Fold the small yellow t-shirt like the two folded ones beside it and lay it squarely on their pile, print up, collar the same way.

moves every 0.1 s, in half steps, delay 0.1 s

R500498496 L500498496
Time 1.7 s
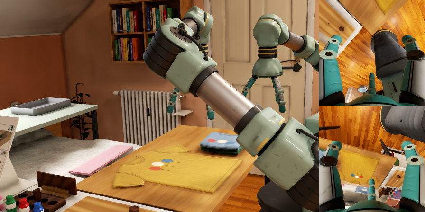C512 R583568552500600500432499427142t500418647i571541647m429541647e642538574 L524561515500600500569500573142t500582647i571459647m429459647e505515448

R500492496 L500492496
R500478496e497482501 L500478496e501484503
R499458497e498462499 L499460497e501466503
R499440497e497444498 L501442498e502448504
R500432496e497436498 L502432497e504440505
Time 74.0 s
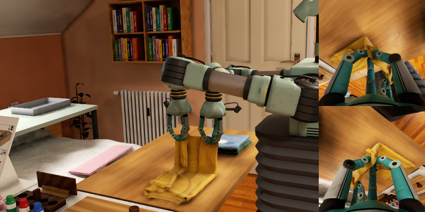C512 R541606585496600502451500413009t500490647i509509647m490509647e572559644 L513606600502600499549500587010t500511647i511491648m490490647e512536530

R469486438 L468486437
R468492437501500503500 L468490437
R467498438 L469498438
R467504438 L468504439
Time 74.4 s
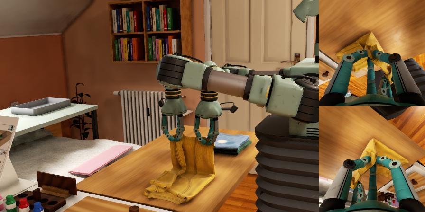C512 R537604576496600502451500413009t500490647i509509647m490509647e568557637 L509605592502600499549500587010t500511647i511491648m490490647e510534523

R468510439 L468510439
R470516440 L468516439
R472520441 L470520440
R473524444 L473524444
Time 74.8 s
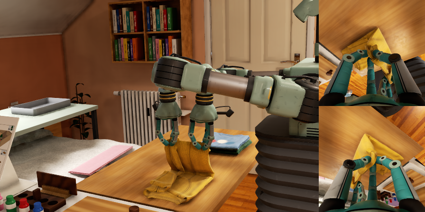C512 R531606567495600503451500413009t500490647i509509647m490509647e564558627 L503606582502600499549500587010t500511647i511491648m490490647e508535514

R473530447 L473530447
R474536450 L474534450
R475540452 L476540451
R476542453 L476542453
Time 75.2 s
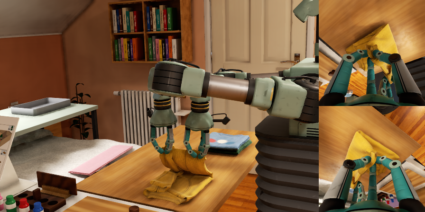C512 R526610558496600503451500413009t500490647i509509647m490509647e561560619 L499611574502600499549500587010t500511647i511491648m490490647e506537506

R479544457 L479546457
R481546461 L481546461
R484544467 L484544467
R488540474 L487538471
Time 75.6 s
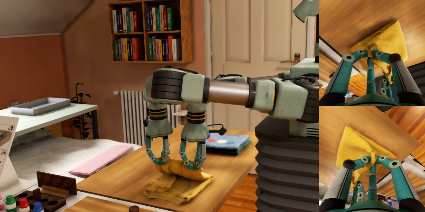C512 R522618551496600503451500413009t500490647i509509647m490509647e559566609 L494619566502600499549500587010t500511647i511491648m490490647e505543499

R492534479 L492532479
R494526483 L494526483
R495518488 L497520489
R497512493 L498514492
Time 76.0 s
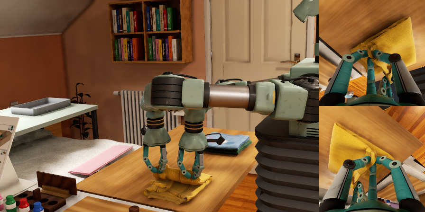C512 R520624547495600503451500413009t500490647i509509647m490509647e559569606 L492624563502600499549500587010t500511647i511491648m490490647e504545497

hold
hold
hold
hold
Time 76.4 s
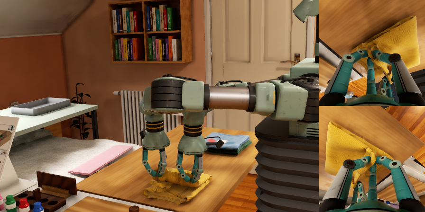C512 R520626546495600503451500413009t500490647i509509647m490509647e559570605 L492626562502600499549500587010t500511647i511491648m490490647e504546496

hold
hold
R505498503 L505496503
hold
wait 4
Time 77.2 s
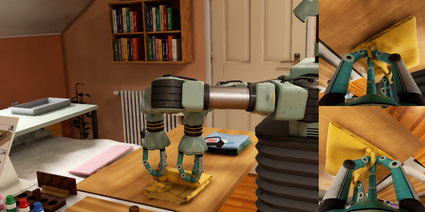C512 R520626547495600503451500413009t500490647i509509647m490509647e559570605 L492626562502600499549500587010t500511647i511491648m490490647e504546497

R502498497 L501500498
R500502493 L499502495
R496508486 L495510488
R492514482 L491514480
R490518478 L490520478
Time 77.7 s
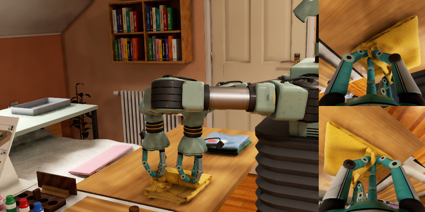C512 R519627546495600503451500413009t500490647i509509647m490509647e559570604 L492627561502600499549500587010t500511647i511490648m490490647e504547496

R490520478 L489520475
R492518482 L492518479
R495512488 L495514485
R497506493
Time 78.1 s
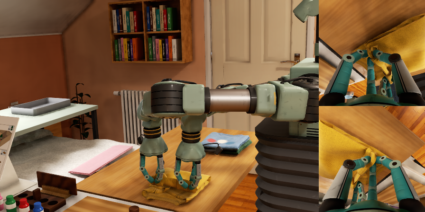C512 R517630542495600503451500413009t500490647i509509647m490509647e558572600 L490630558502600499549500587010t500511647i511490648m490490647e504549493

hold
hold
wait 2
R504498500t500495499i504498499m498498499 Lt500504499i502503499m497502500
Rt500485499i512502499m489502499 Lt500514499i510499499m488499500
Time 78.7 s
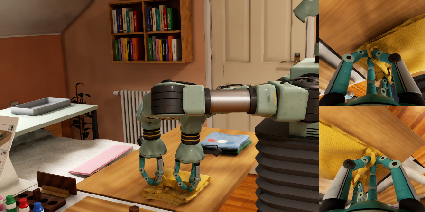C512 R517631542495600503451500413009t500490647i509510647m490509647e559573599 L489631557502600499549500587010t500511647i511490648m490490647e504549493

Rt500484499i514502499m488502499 Lt500515498i512498498m487498499
Rt500487499 Lt500513498i512497498m487497499
Rt500497500i503502500m497502500 Lt500508499i504498500m496498500
Ri499501500m501500500 Li499499500m501500500
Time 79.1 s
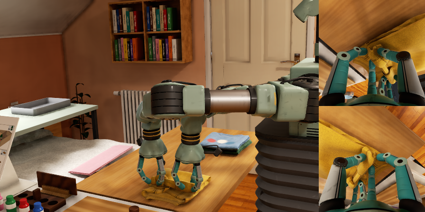C512 R517631541495600503451500413033t500474646i521511646m480511646e559573599 L489631557502600499549500587032t500525645i520490646m479489646e504549493

Rt500509498i490496497m510495497 Lt500492499i488505497m513506496
Rt500515494i481490491m519490491 Lt500482494i478511489m522512489
Rt500519492i477487487m523487487 Lt500475491i473515483m528515483
Rt500511495i486492492m514492492 Lt500483493i481511488m519510488
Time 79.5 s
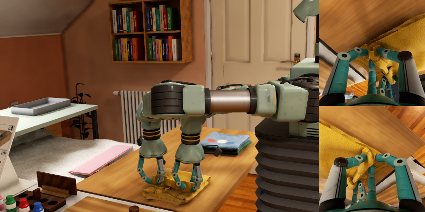C512 R517631542495600503451500413018t500481644i514508643m487507644e559573599 L489631557502600499549500587017t500521644i513493643m487493643e504549493

R502496501t500504499i496498499m504498498 L503496499t500490497i493505497m508505496
R501492498t500501501i500500502m501500501 L501492498t500495499i499503501m502503500
R499484497t500499501i502501502m498501502 L500484496t500497500i502501502m499501501
R500470496t500499501i503501502m497502502 L500470496t500498500i503500502m498500502
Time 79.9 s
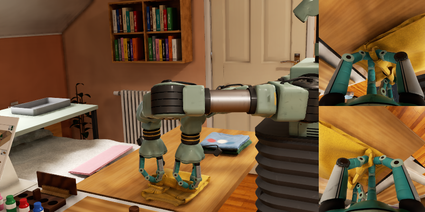C512 R517630541495600503451500413010t500483644i510506643m491505643e558572598 L489630557502600499549500587006t500517644i506495641m494495641e504549493

R500456496i503501502m498501502 L500456496t500499501i504499503m497500503
R505442503t500499501i503501502m497501502 L505442503t500500501i505499503m496499503
R509436512t500499501i503502502m497501502 L509434512m496499502
R519442527m498501501 L517440526i503499502
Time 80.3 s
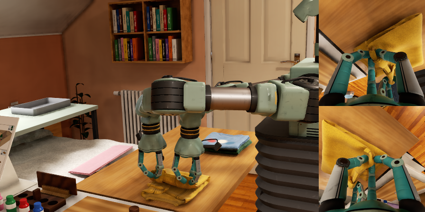C512 R517624541495600503451500413015t500482645i513507645m488507645e558569598 L489625557502600499549500587012t500519646i509494644m491493644e505546492

R525454540i502501501 L525454540i502499502m497500501
R530472551 L530472551i502499501m498500501
R534486557m499501501 L534486557t500500501i502500501m498500501
R535494558t500499501 L535494558
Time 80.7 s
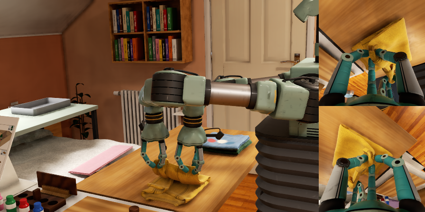C512 R521618548495600502451500413018t500481646i515508646m486508646e558564607 L493618563502600499549500587016t500519646i512492645m488492645e505542497

R535496555 L535496555
R529498545 L527498544t500499499
R522498534t500501500 L521498531
Rt500497500i505503501m495503500 L515498518
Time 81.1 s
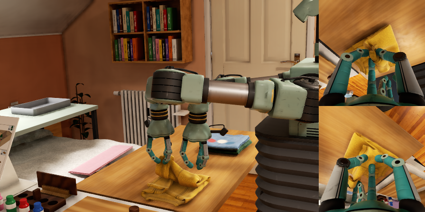C512 R525617555495600502451500413020t500480647i515508646m486508646e560565614 L497618571502600499549500587017t500519647i513493646m487492646e505542503

Lt500499500
hold
hold
hold
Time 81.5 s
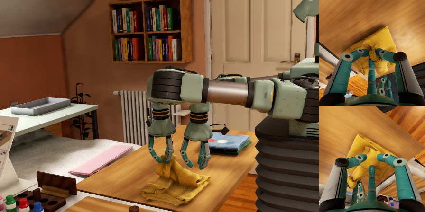C512 R525618556495600503451500413029t500477647i519511647m481511646e560565617 L498618572502600499549500587016t500519647i513493646m487492646e505542505

hold
L499496497
L495496492
L490498482
L486498473
L481500465
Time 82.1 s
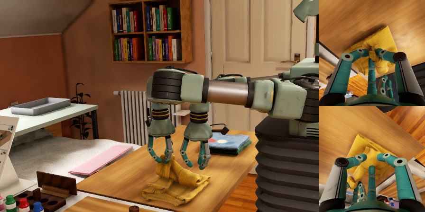C512 R525618557495600503451500413029t500477647i520511647m481511646e560565617 L497618571502600499549500587016t500519647i513493646m487492646e505542503

L478502459
L476506458
L476510458
L480518460
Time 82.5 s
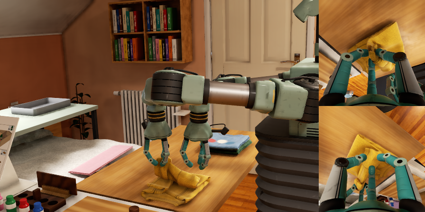C512 R525618556495600503451500413029t500477647i520511647m481511646e560565617 L493618565502600499549500587016t500519647i513493646m487492646e505542499

L480526463
L483534466
L483538469
L488538474
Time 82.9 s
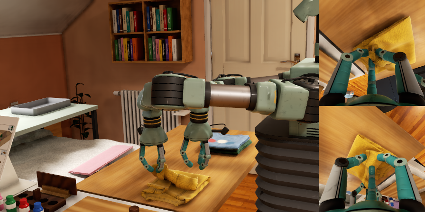C512 R525618556495600503451500413029t500477647i520511647m481511646e560565617 L490622559502600499549500587016t500519647i513493646m487492646e505544494

L492536479
L496528486
L498520492
hold
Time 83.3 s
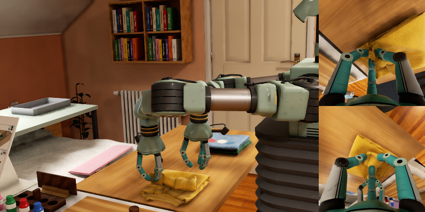C512 R525618556495600503451500413029t500477647i520511647m481511646e560565617 L488628556502600499549500587017t500519647i513493646m487492646e504548492

hold
hold
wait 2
L503494499t500505500i506497501m494497501
L503492499t500515500i515491501m485491501
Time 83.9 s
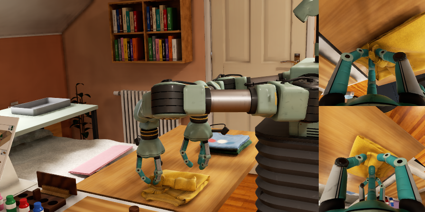C512 R525618557495600503451500413029t500477647i520511647m481511646e560565617 L487630555502600499549500587017t500519647i513492646m487492646e504549491

L503490499t500521500i521488501m479488501
L503490502t500518500i518489500m482490500
L503490502
L503490502
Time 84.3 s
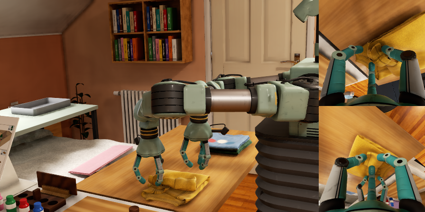C512 R525618556495600503451500413029t500477647i520511647m481511646e560565617 L487629555502600499549500587056t500538647i531482647m469482647e504548491

hold
Li501500500
hold
hold
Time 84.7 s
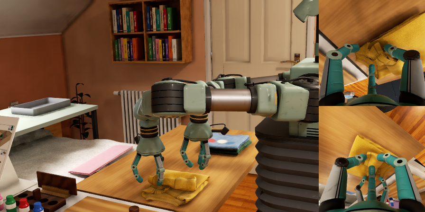C512 R525618556495600503451500413029t500477647i520511647m481511646e560565617 L487628555502600499549500587067t500541647i536479647m464479647e504548491

R503496502 L503488499t500497499i497502499m503502499
R504496505 L502478501t500493498i492505498m508504498
R507496509497500501500 L502462504t500498500i497502500m503502500
R508498510 L504452509t500494499i493504499m507504499
R511500513495500501500 L511450521497500501500t500502501i503498501m497498501
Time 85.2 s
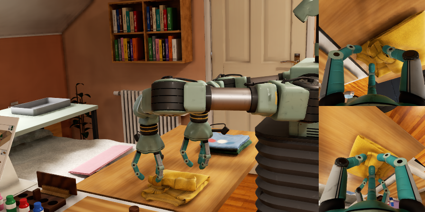C512 R526617557495600502451499413029t500477647i520511647m481511646e561565617 L487625555502600499549500587056t500537646i531482646m469482646e505547491

R513500517493500503500 L520458533496500502500
R514504520492500505500 L531468553493500503500
R515506523492500505500 L539478567492500505500
R515510523492500505500 L544488575490500506500
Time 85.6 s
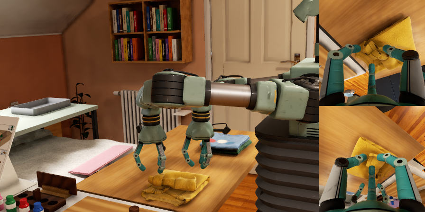C512 R527618560493600498451495413029t500477647i520511647m481511646e563567623 L490619562501600497549503587061t500538646i533481647m467481646e505542498

R514514520492500505500 L545498573490500506500
R512520519492500505500 L545510569490500506500
R512524519491500504500 L543522565490500506500
R510526518491500504500 L540532558491500507500
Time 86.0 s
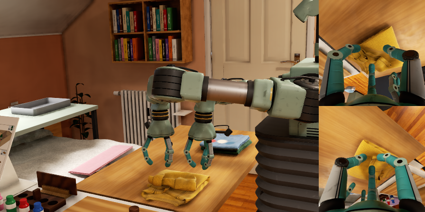C512 R529621563491599494451491413029t500477647i520511647m481511646e565572628 L497620573498600491549509587061t500539646i533481647m467480646e506541511

R509528517 L538536550492500505500
R506522513495500504500 L530530539495500504500
R507516509 L521522527496500502500
R504508505 L512512514
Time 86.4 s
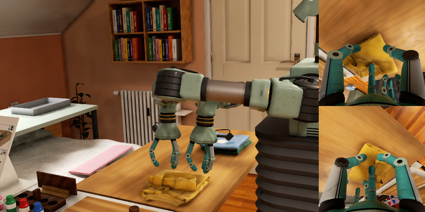C512 R530625565489599491452487413029t500477647i520511647m481511646e568576631 L501625579496599487549513586061t500539646i533481647m467480646e507544519

hold
hold
hold
Lt500505500i491505500m509505500
Li494503502m506504502
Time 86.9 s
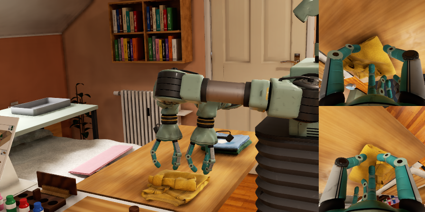C512 R530626565489599491452487414029t500477647i520511647m481511646e568577632 L502626580496599487548514586060t500539646i532481647m468481646e508545521

Lt500504500i494503502m506504502
Li494503502m506504502
Li493504501m506504501
Li492505500m507504500
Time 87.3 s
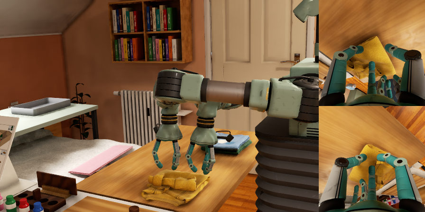C512 R530626565489599491452487414029t500477647i520511647m481511646e568577632 L502626581496599487548514586052t500543646i526485649m474485649e508545521

Li491505499m509505499
Li491506498m509505499
Li490506498m509505498
Lm507504498
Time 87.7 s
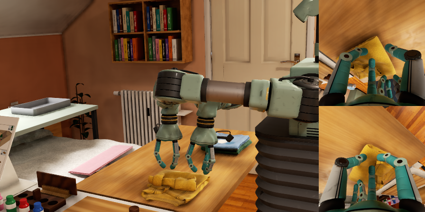C512 R530626565489599491452487414029t500477647i520511647m481511646e568577632 L502626581496599487548514586037t500543646i516491648m484491648e508545521

hold
hold
hold
Rt500487500i494496501m506496501
hold
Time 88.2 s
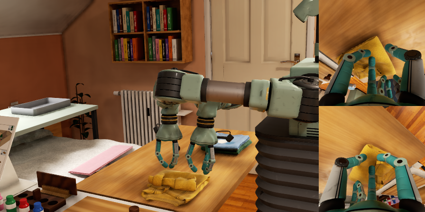C512 R530626565489599491452487414029t500477647i520511647m481511646e568577632 L502626581496599487548514586029t500543646i510494647m489494646e508545521

Rt500486500i493496500m506496501
Rt500489500i494497499m506497499
Rt500492500
hold
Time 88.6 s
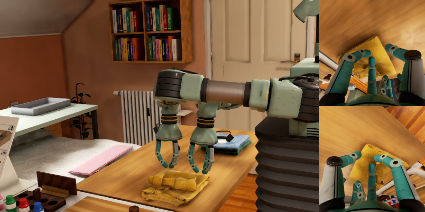C512 R530626565489599491452487414029t500460647i512507647m488507647e568577632 L502626581496599487548514586029t500543646i510494647m489494646e508545521

hold
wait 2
R503500499 L504500500
R503504499 L504504500
R504512500 L503512502
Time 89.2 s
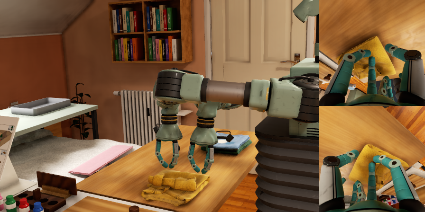C512 R530626565489599491452487414029t500457647i511506647m489506647e568577632 L502626581496599487548514586029t500543646i510494647m489494646e508545521

R503520502 L502520501
R503528502 L502528501
R502534501 L504534500
R502534501 L504534500
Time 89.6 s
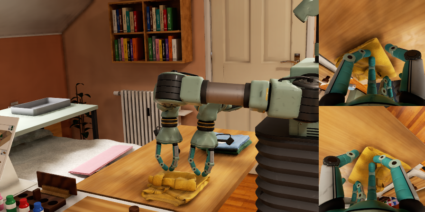C512 R530630565489599491452487413029t500457647i511506647m489506647e569580632 L502630581496599487548514586029t500543646i510494647m489494646e507548522

R502532501 L503532499
R502524501 L503524499
R502516501 L503518499
hold
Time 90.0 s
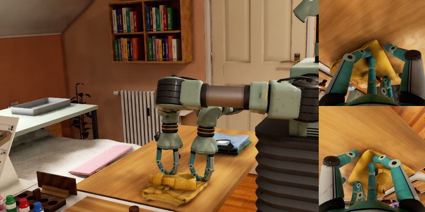C512 R530634565489599491452487414029t500457647i510506647m490506646e570582632 L502635581496599487548514586028t500543646i510494647m490494646e507550523

hold
hold
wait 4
Rt500505500
Rt500510502
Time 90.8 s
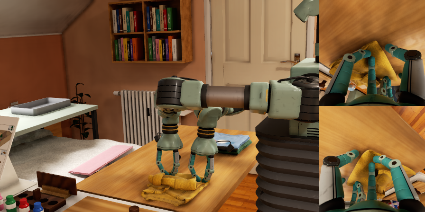C512 R530635565488599491452486414029t500457647i510506646m490506646e570583632 L502635581495599487548514586028t500543646i509494646m490494646e507551523

Rt500508503
Rt500508503
Rt500510501
R503502499t500510501
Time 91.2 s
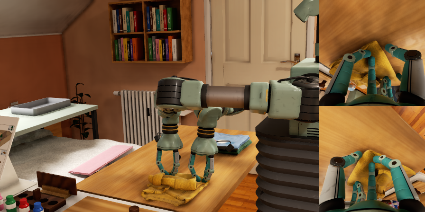C512 R530635565489599491452487414023t500465650i510506647m490506646e570583632 L502635581495599487548514586028t500543646i509494646m490494646e507551523

Rt500511501
Rt500511500
Rt500513499
Rt500512498
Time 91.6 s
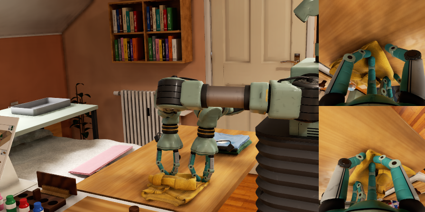C512 R530635565489599491452487414016t500477651i510507647m490507646e570583632 L502635581495599487548514586028t500543646i509494646m490494646e507551523

Rt500510498
hold
hold
hold
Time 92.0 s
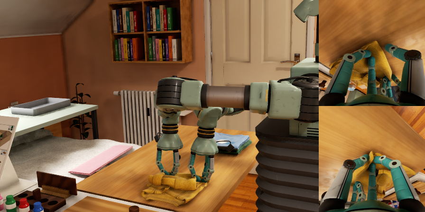C512 R530635565488599491452486414011t500485651i509508647m489508647e570583632 L502635581495599487548514586028t500543646i509494646m490494646e507551523

hold
Lt500488501
Lt500492504
Lt500492504
Lt500490502
Lt500488501
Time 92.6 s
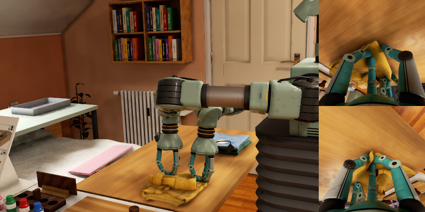C512 R530635565488599491452486414011t500485650i509508647m489508647e570583632 L502635581495599487549513586022t500533650i509494646m490494646e507551523

Lt500486499
Lt500485498
Lt500483496
Lt500482494
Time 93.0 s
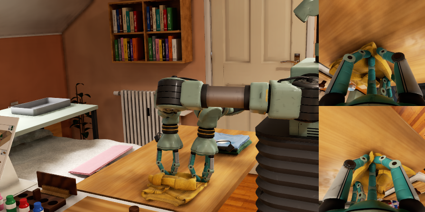C512 R530635565488599491452486414011t500485650i509508647m489508647e570583632 L502635581496599487548513586011t500518650i508493646m490493646e507551523

L501502498
hold
Lt500491496
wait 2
R501498498 L499500497
R503494499 L499496497
R503486499 L500488496
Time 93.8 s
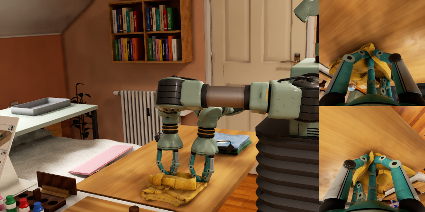C512 R530635565488599491452486414011t500486650i509508647m489508647e570583632 L502635581496599487549514586009t500512648i508491647m490491646e507551523

R503476499 L502478497
R501464498501500498500 L502466497
R501454498 L501454498503500499500m500503500
R503442499503500499500 L503442499
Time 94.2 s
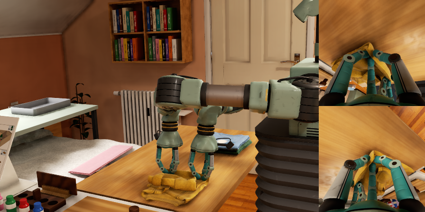C512 R530631565489599491452487413010t500487650i510508647m490508647e569580632 L502631581496599487548513586009t500511647i509491647m490491647e507548522

R503434499504500498500 L503432499504500498500
R503426499504500498500 L504424500504500498500
R504424500505500496500 L502422501504500498500
R503422502 L504422500505500496500
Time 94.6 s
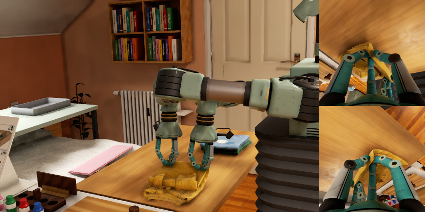C512 R530622565490599493452489413010t500487650i510508647m490508647e567574631 L502622581497599489549511587008t500511647i509491647m490491647e507543520

R503422502507500497500 L503422502507500497500
R503422502 L505422503e504468486
R503422502507500497500 L505422503505500499500
R505422503 L505422503504500498500
